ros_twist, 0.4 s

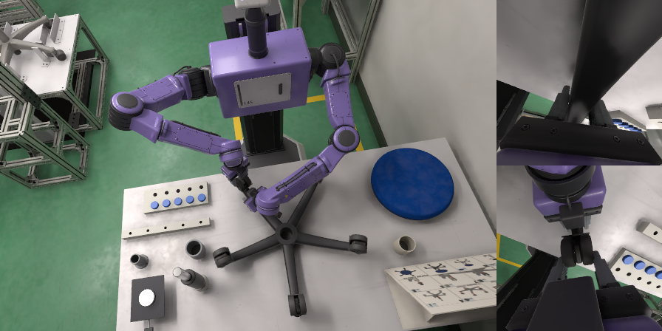R 358 -141 139, 0 1 -100, 59 -80 -1, 50. L 401 -113 29, -46 -32 -83, 58 -82 -1, 36. Base. Camera 862 -68 1211, -45 -3 -89, 13 99 -9

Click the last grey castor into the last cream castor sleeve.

right_twist: {linear: {x: 0.000, y: 0.000, z: 0.028}, angular: {x: -0.01, y: -0.01, z: 0.00}}
right_gripper: {position: 0.069}
left_twist: {linear: {x: 0.000, y: 0.001, z: -0.019}, angular: {x: 0.00, y: 0.00, z: 0.00}}
left_gripper: {position: 0.026}
cmd_vel: {linear: {x: 0.000, y: 0.000}, angular: {z: 0.000}}
